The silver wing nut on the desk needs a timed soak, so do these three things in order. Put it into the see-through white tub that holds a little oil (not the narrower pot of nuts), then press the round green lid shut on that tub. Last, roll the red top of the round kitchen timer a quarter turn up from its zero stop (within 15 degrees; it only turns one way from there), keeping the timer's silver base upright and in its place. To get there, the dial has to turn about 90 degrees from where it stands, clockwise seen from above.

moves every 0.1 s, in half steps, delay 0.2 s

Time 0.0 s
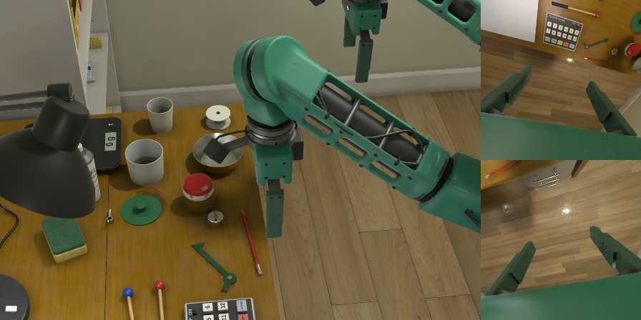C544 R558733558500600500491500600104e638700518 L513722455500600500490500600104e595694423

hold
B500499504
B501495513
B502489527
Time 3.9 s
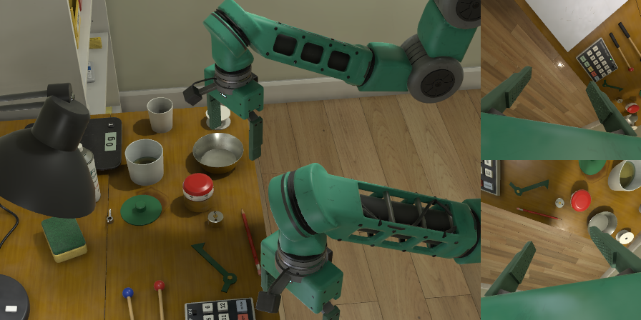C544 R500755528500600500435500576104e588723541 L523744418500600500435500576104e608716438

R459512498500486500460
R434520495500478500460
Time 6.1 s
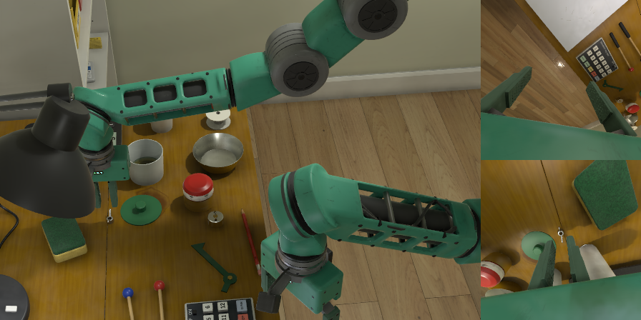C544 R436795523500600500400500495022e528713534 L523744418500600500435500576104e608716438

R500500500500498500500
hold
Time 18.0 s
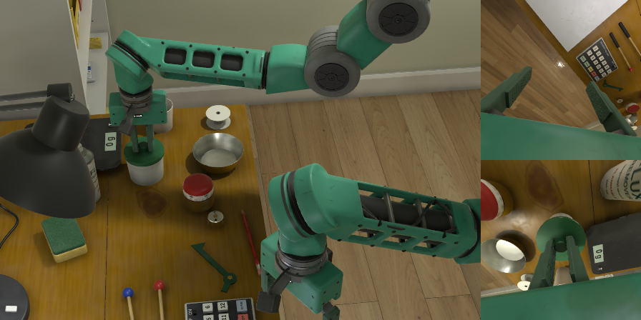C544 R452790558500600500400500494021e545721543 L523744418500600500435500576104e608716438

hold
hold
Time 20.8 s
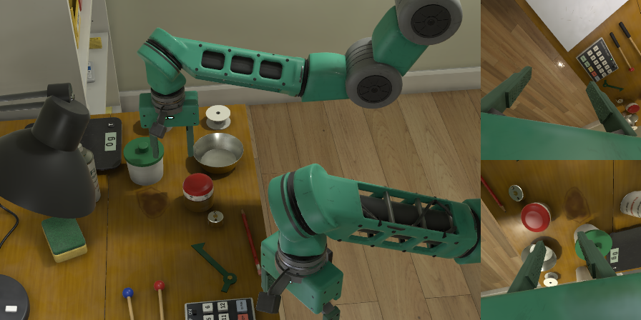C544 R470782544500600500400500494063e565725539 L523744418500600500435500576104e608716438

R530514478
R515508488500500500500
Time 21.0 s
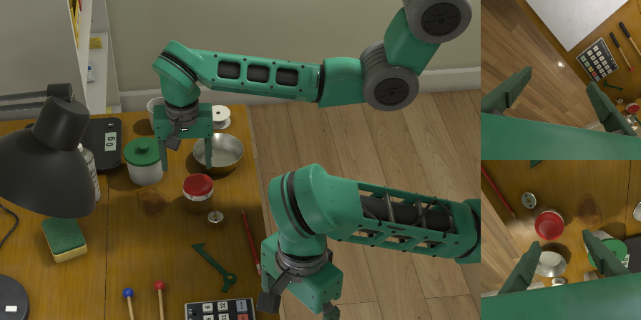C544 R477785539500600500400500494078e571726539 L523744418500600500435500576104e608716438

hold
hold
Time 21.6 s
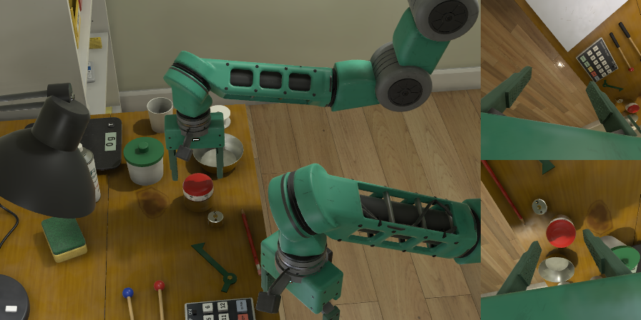C544 R481787536500600500400500494078e575726539 L523744418500600500435500576104e608716438

R500514500
R499528503
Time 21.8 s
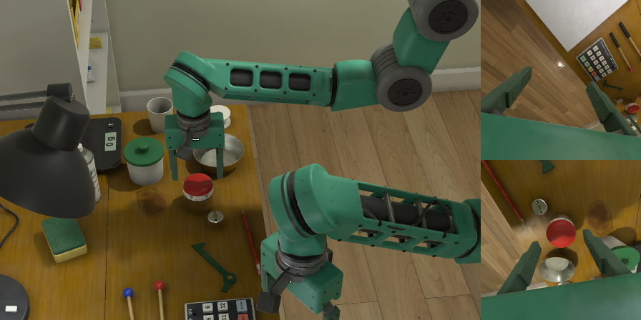C544 R481787536500600500400500494078e575726539 L523744418500600500435500576104e608716438

R501538502
R500538500500500500473
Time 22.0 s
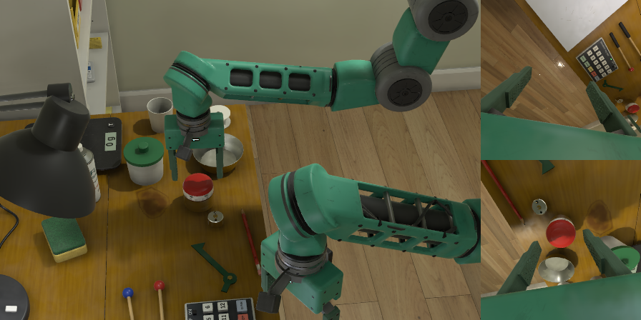C544 R481787536500600500400500494078e575726539 L523744418500600500435500576104e608716438

R500534500
R500526500
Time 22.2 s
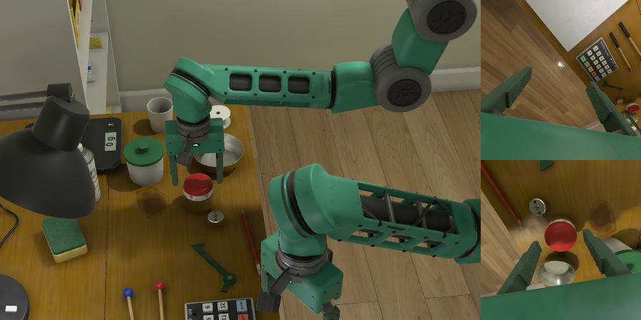C544 R481791536500600500400500494078e575727539 L523744418500600500435500576104e608716438

hold
hold
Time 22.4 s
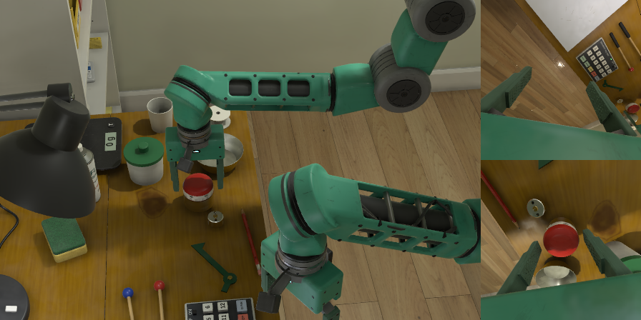C544 R481795536500600500400500494078e575727539 L523744418500600500435500576104e608716438

R500500500
hold
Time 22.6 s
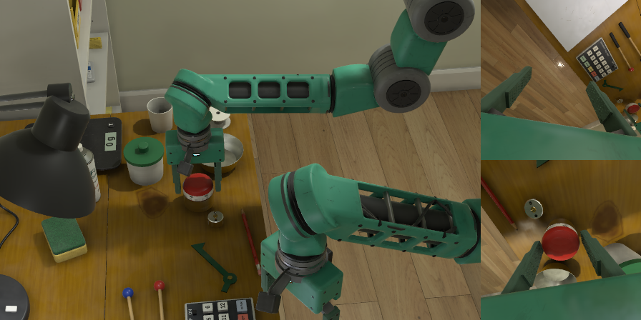C544 R481797536500600500400500494066e575727539 L523744418500600500435500576104e608716438

hold
R504508500
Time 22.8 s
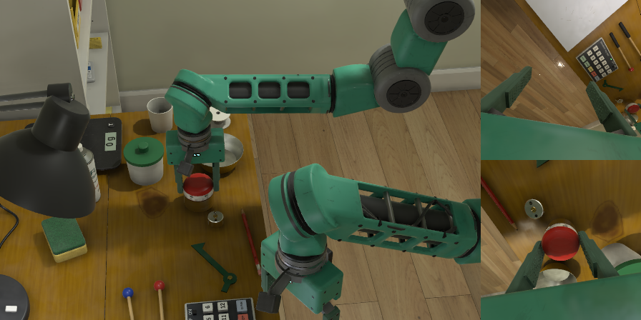C544 R481797536500600500400500494062e575727539 L523744418500600500435500576104e608716438

R509516501500502500500
R509518501500514500500
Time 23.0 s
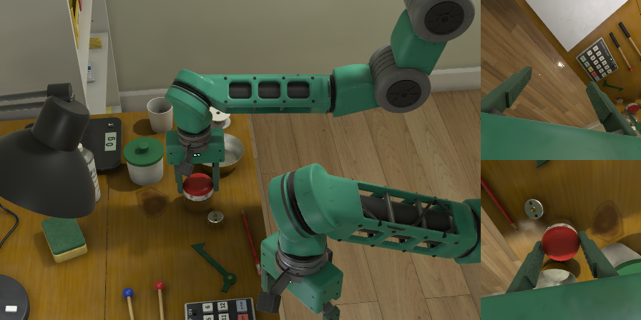C544 R481797536500600500400500494061e575727539 L523744418500600500435500576104e608716438

R509518501500528500500
R509518501500546500500
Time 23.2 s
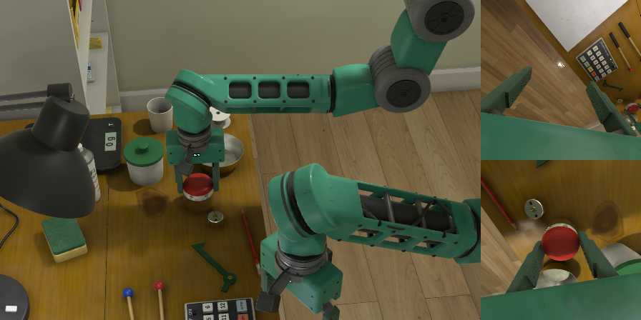C544 R481797536500600500400500494061e575727539 L523744418500600500435500576104e608716438

R509518501500562500500
R509518501500572500500
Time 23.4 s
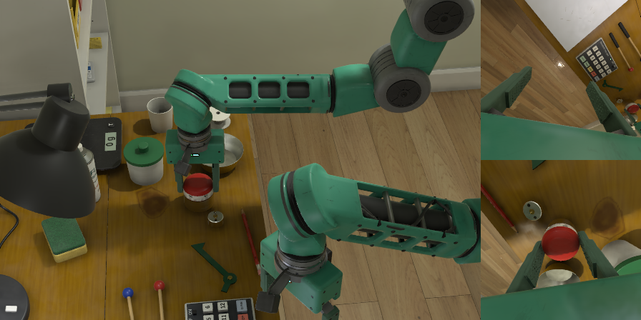C544 R481797536500600500400500503061e575727539 L523744418500600500435500576104e608716438

R509518501500578500500
R509518501500582500500
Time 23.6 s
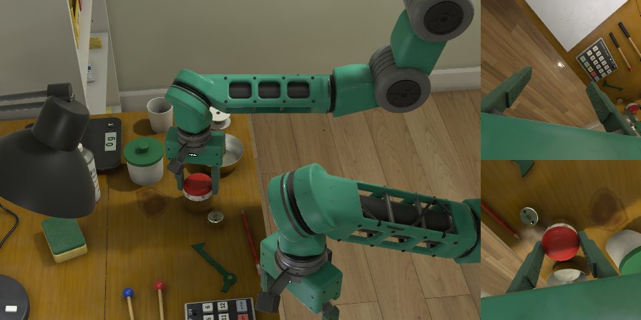C544 R481797536500600500403500524061e575727539 L523744418500600500435500576104e608716438

R509518501500582500500
R509518501500584500500
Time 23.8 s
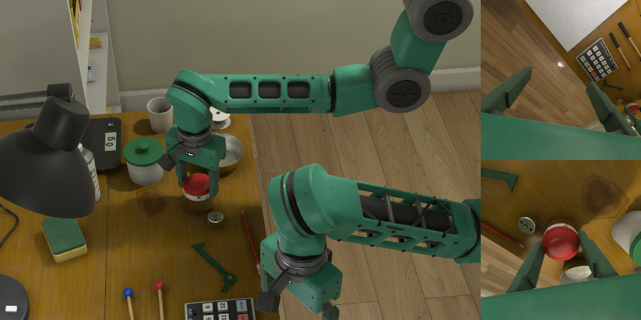C544 R481797536500600500413500550061e575727539 L523744418500600500435500576104e608716438

R509518501500582500500
R509518501502576499500
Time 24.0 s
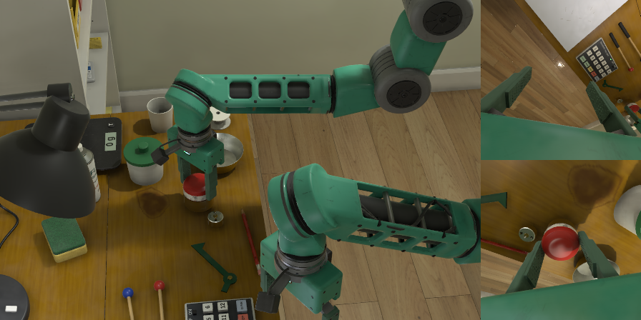C544 R481797536500600500431500572061e575727539 L523744418500600500435500576104e608716438

R509518501502568499500
R509518501500554500500
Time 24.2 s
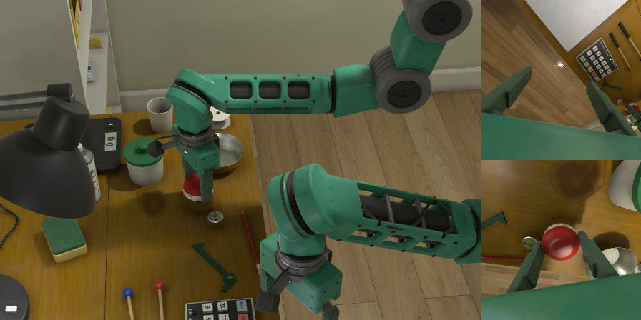C544 R481797536500600499455500589061e576727539 L522744418500600500435500576104e608716438

R509518501500542500500
R509518501502524499500
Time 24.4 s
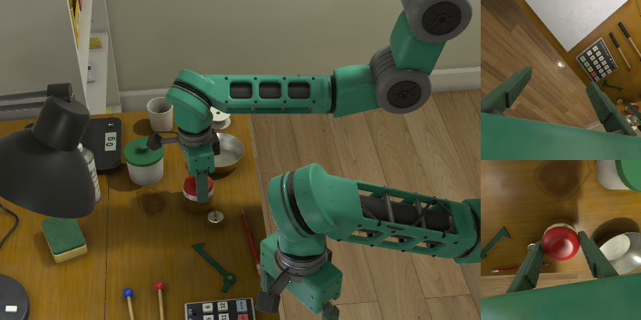C544 R481797536500600500478500598061e576728539 L523744418500600500435500576104e608716438

hold
hold
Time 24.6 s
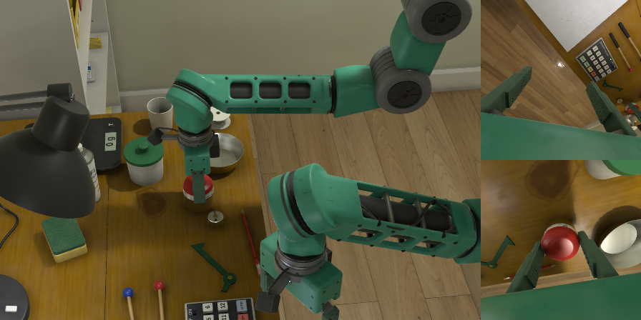C544 R481797536500600500494500600061e576728539 L522744418500600500435500576104e608716438

R505512502
R503506501500500500515
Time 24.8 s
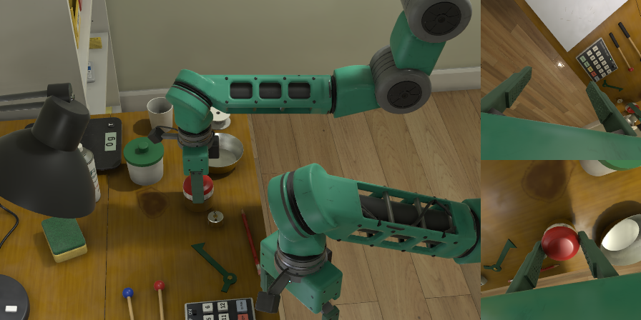C544 R481797536500600500497500600061e576728539 L523744418500600500435500576104e608716438

R503504501500500500513
hold
